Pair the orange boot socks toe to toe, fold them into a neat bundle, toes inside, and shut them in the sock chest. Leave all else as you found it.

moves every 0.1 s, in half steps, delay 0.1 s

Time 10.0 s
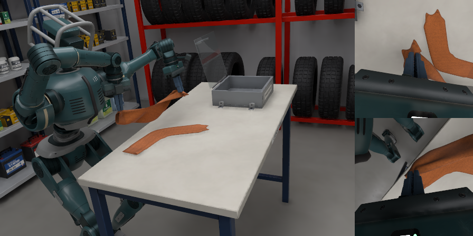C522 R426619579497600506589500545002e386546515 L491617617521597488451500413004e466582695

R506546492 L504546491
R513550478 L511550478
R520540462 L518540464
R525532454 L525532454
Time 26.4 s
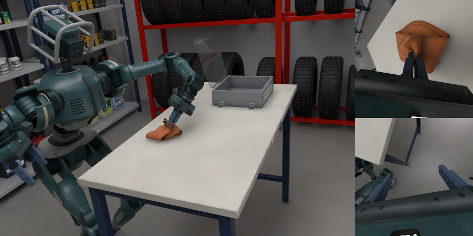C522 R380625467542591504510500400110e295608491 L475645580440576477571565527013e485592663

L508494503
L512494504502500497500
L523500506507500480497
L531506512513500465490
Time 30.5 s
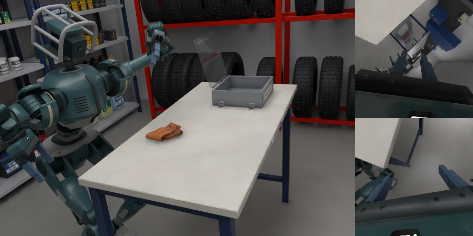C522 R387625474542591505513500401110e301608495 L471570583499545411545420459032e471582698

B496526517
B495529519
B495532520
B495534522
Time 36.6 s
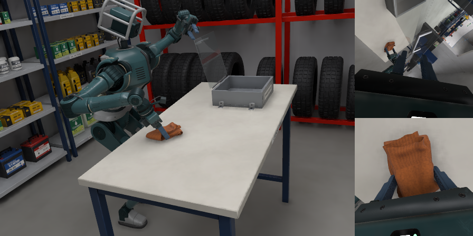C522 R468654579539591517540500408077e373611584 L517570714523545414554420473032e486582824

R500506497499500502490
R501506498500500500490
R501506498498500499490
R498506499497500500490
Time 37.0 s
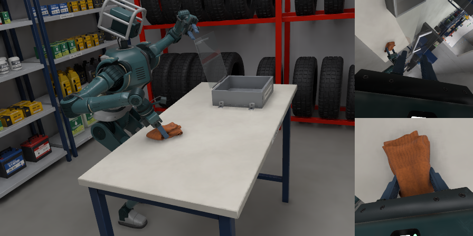C522 R468654579539590518540501408058e373611584 L517570714523545414554420473032e486582824

R498506499497500500490
R501506498499500502490
R501506498499500502490
R498506499498500499490
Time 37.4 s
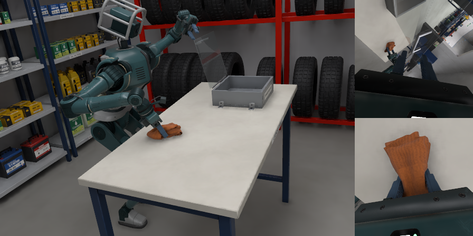C522 R468654579538591517540501408039e374611584 L517570714523545414554420473032e486582824

R498506499498500499490
R500506497499500502490
R500506497499500502490
R498506499500500500490
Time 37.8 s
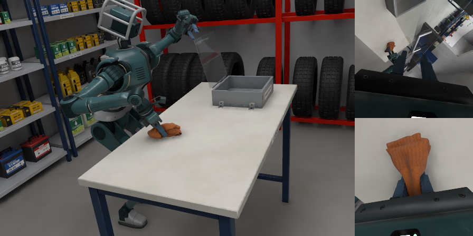C522 R468654579539591517540500408022e373611584 L517570714523545414554420473032e486582824

R498506499500500500490
R501506498499500502491
R504490501499500502492
R508466506499500502493
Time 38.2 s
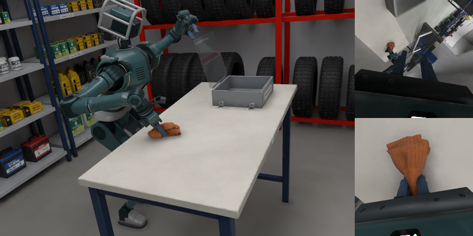C522 R468653579539591517540500409015e374611584 L517570714523545414554420473032e486582824

R516438512500500500493
R521420515500500500493
R527414517500498500500
R535416523500496500500
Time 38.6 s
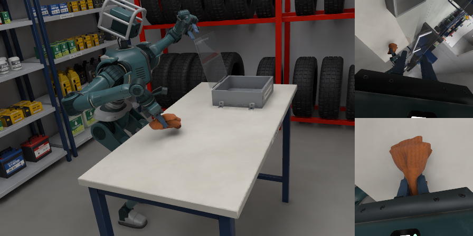C522 R471639582538591517541500409014e379605581 L517569714523545414554420473032e486582824

R547426531500492500500
R558434539501488498500
R573448550504482498500
R587464557504476498500e583426493
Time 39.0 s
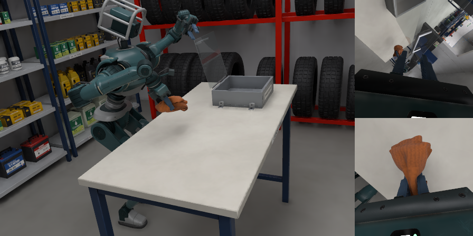C522 R483623589537591520547501412014e393593578 L517569714523545414554420473032e486582824

R595478563504472498500
R598486565503470495500
R599496568505470493500
R600496566505470493500
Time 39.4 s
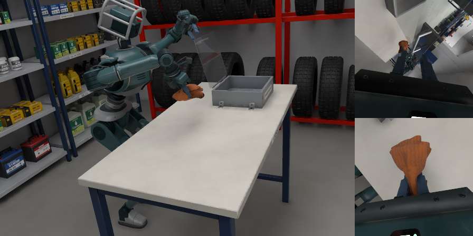C522 R504619603533589531565502424014e415580579 L517570714524545414554420473032e486582824

R596496569505472493500e602472529
R594496572505474493500e599476536
R591498575505478493500
R591500580505480493500
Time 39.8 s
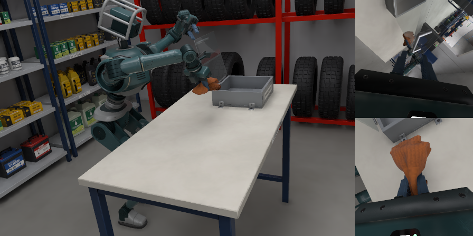C522 R525618619529587540579502439014e438575587 L517570714524545414554420473032e486582824

R586500583505484493500
R582500585502486494500
R576502589502490494500
R573504591502494497500
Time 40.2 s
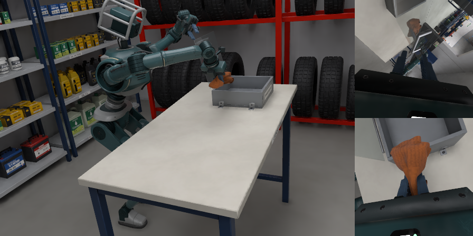C522 R543618638527585546586501448014e457576600 L517570714524545414554420473032e486582824

R570504594501496498500e571504580
R566506596500498497500e569506586
R562506596e559510589
R559506589e555514598
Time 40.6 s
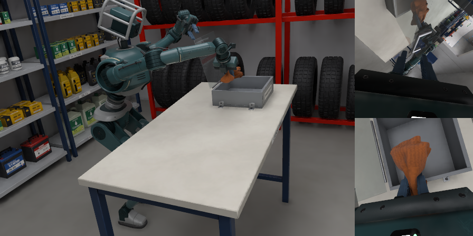C522 R558619659526584547587501450014e472578620 L517570714524545414554420473032e486582824

R548504571
R534502552
R520502527
hold
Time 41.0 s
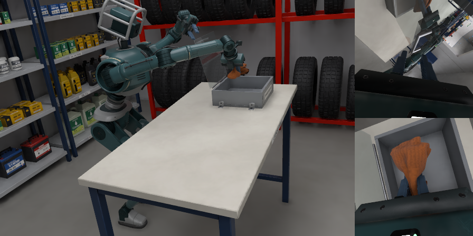C522 R567620674527584547587500450014e479581636 L517570714523545414554420473032e486582824

hold
hold
R500500500500498500500
hold
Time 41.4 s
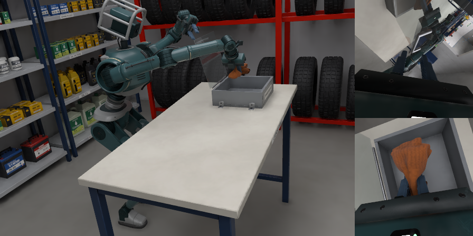C522 R568620674527584547587500450014e479581636 L517570714523545414554420473032e486582824

hold
hold
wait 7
R500522500
R500548503
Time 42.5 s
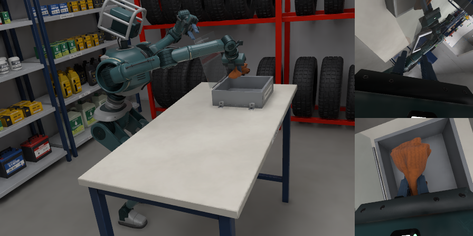C522 R568622674527584547587500450014e479582635 L517569714523545414554420473032e486582824

R500564503
R502568501
R503570502
R502566504
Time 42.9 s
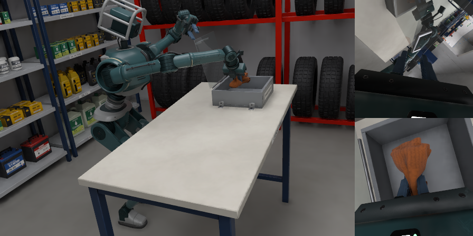C522 R568637675527584547587500451014e480589633 L517570714523545414554420473032e486582824

R500556503
R500544500
R500538500
R500532500
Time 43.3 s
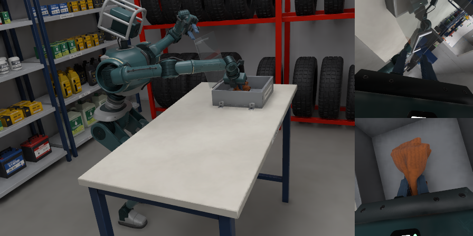C522 R568648675527584547587500451014e481594633 L517570714523545414554420473032e486582824

R500520500
R500508500500500500510
R498502499500500500506
R498500499500500500526
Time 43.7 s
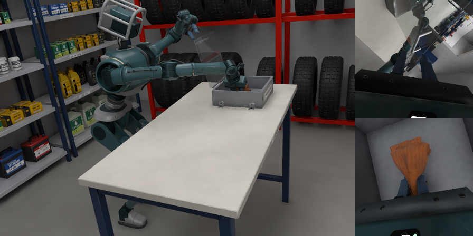C522 R568650675527584547587500450021e481596633 L517570714523545414554420473032e486582824

R500498500
R502498504500500500539
R500500503
R500500500500500500540
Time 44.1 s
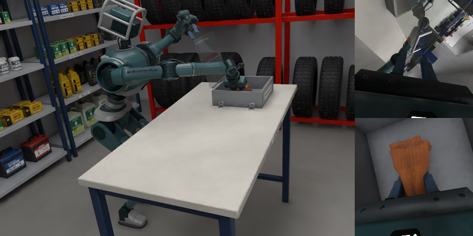C522 R568650675527584547587500450048e481595633 L517570714523545414554420473032e486582824

R501500498500500500532
R502500501500500500540
R499500502500500500534
R498500499
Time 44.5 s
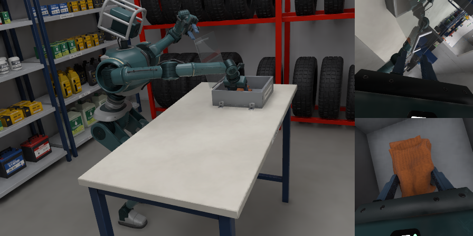C522 R568650675527584547587500450084e481595633 L517570714523545414554420473032e486582824

hold
hold
hold
R500474500 L506510482
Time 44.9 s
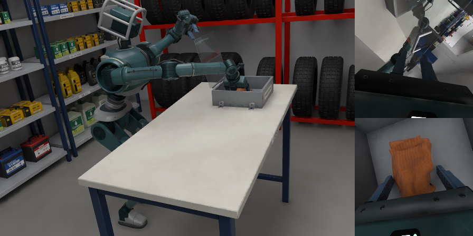C522 R568650675527584547587500450100e481595633 L517570714523545414554420473032e486582824

R500446500 L512520462
R500426500 L518524451
R500418500 L518524451
R498414496 L513522458
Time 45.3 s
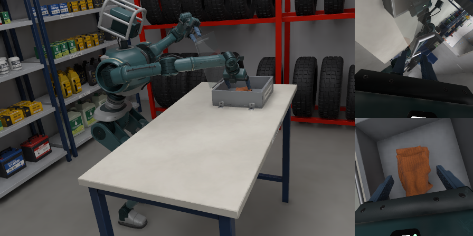C522 R568635675527584547587500450100e480588633 L521574704523545414554420473032e491580818

R490416486 L510518465
R473428461e479452460 L510514473
R458442435e461452428 L506510477
R445462412 L503506485
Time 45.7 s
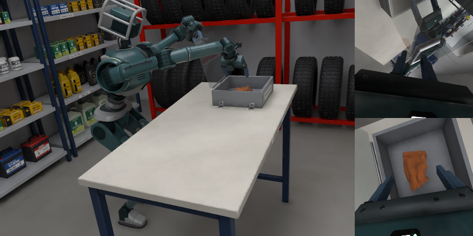C522 R563619667527584547587500450100e475578625 L523578698523545414554420473032e495578814

R434480399 L501502496500500500490
R432488392 L500500500
R432488392 L498500499500500500479
R432490392 L500500500
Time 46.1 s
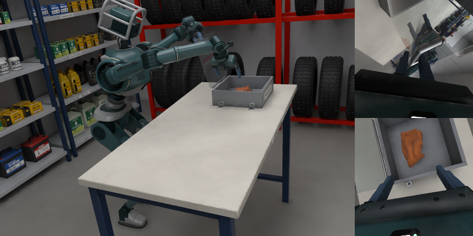C522 R549615644528584547587500450100e460575604 L523578697523545414554420473015e495578814

R434488394e429496437 L502500501500500500485
R436488397
R439490407 L499500502
R453494427
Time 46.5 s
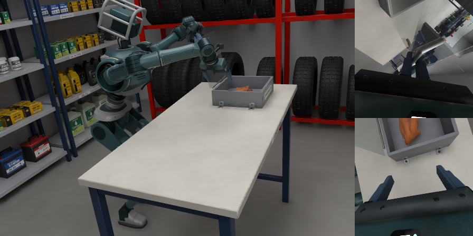C522 R535613622528584547587500450100e445576591 L523578697523545414554420474010e495578814

R470494452
R485498477 L502500501
hold
R500500500
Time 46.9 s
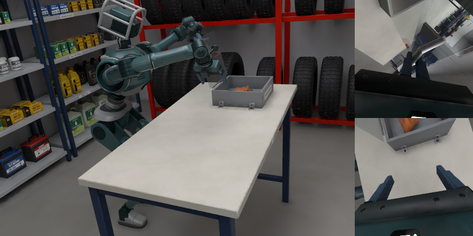C522 R530612615527584547587500450100e441576588 L523578697523545414554420474010e495578814

hold
L504498501501500498500
L521492491504496498500
L543484481507492497500
L568480470510488497500e524464449
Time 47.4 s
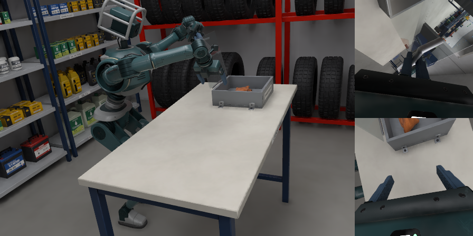C522 R530612615527584547587500450100e441576589 L526577696525546415555421473010e498576810

L585480460511486498500e528460437
L593488456514484498500e531464426
L596496455512484497500e529472425
L596506455512484497500e527478421
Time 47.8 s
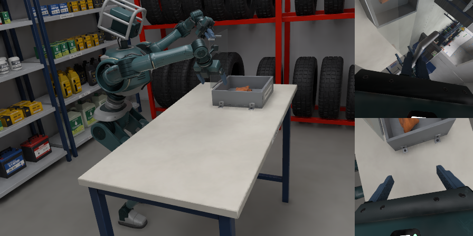C522 R530612615527584547587500450100e441576589 L544573687534553422557423472010e504568795

L596516455513484495500e524484419
L593526456513484495500e522490417
L589534458512484494500
L583544459513486495500
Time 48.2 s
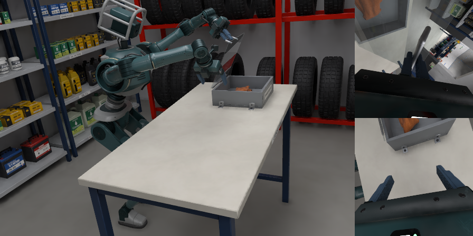C522 R530612615527584547587500450100e441576589 L565578677544560433559425471010e510566777

L581552459512486497500
L576562463512484497500
L570568464513484495500
L564576469513484495500
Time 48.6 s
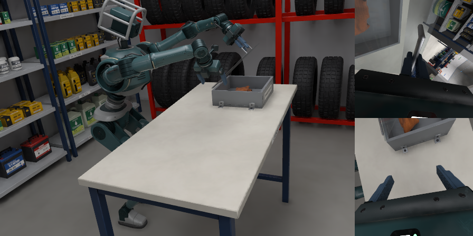C522 R530612615527584547587500450100e441576589 L583590670552565445561426470010e513571758

L554580472513486495500
L543578477512488497500
L534572480511490498500
L525564486510492497500
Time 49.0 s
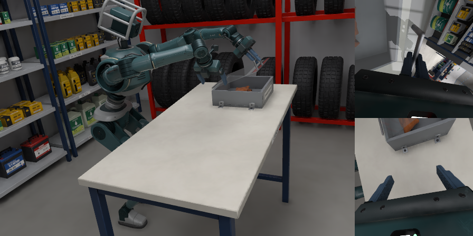C522 R530612615527584547587500450100e441576589 L595607665559569458562428470010e513580742

L518556488507492497500
L513550489507492497500
L509544491507494497500
L505536493504496498500
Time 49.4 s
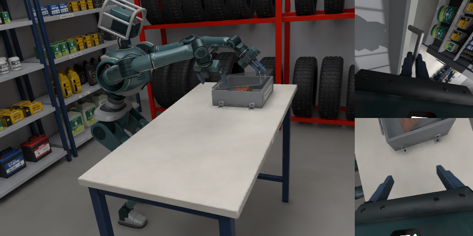C522 R530612615527584547587500450100e441576589 L599620663562571466563429469010e511586733

L502528494503496500500
L499516494
L499504494
hold
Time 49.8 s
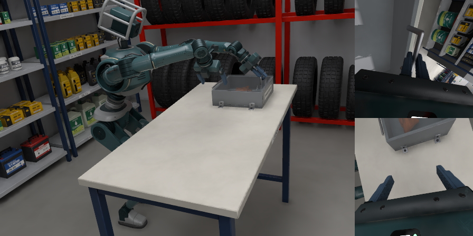C522 R530612615527584547587500450100e441576589 L600625663563571469564430469010e510589730

hold
R500500500 L497498493498500499510
L497498493498500499524
hold
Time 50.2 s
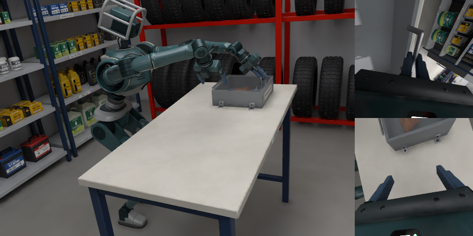C522 R530612615527584547587500450100e441576589 L600625662563571469564430469014e510589730

L497498500
L486482510
L470464518
L453446525
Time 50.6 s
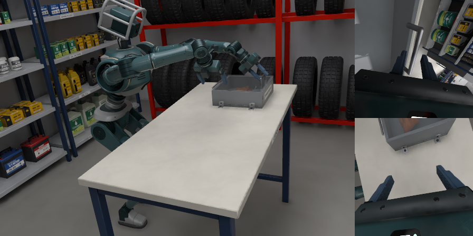C522 R530612615527584547587500450100e441576589 L598622663563571469564429469034e512583737

L445440529e500428572
L453446525
L464462519
L481482509
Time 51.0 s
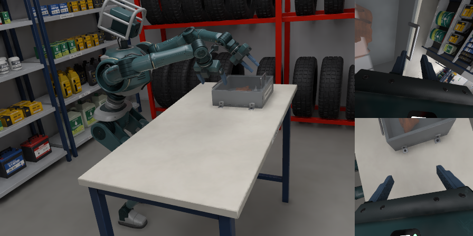C522 R530612615527584547587500450100e441577589 L587610668564570469563429469034e512571750

hold
hold
hold
L500500500
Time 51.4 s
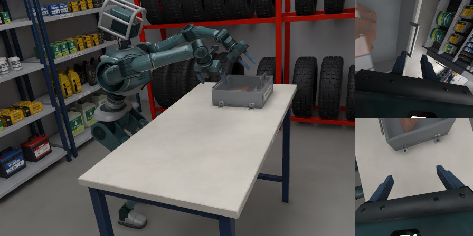C522 R530612615527584547587500450100e441576589 L585609669563571469564429469034e511570750

hold
hold
hold
hold
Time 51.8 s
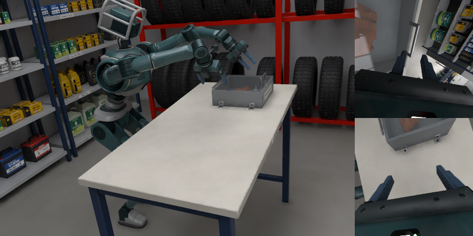C522 R530612615527584547587500450100e441576589 L585609669563571469564429469034e511570750

hold
hold
hold
hold
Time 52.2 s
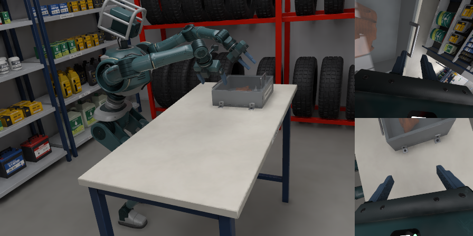C522 R530612615527584547587500450100e441576589 L585609669563571469564429469034e511570750

done
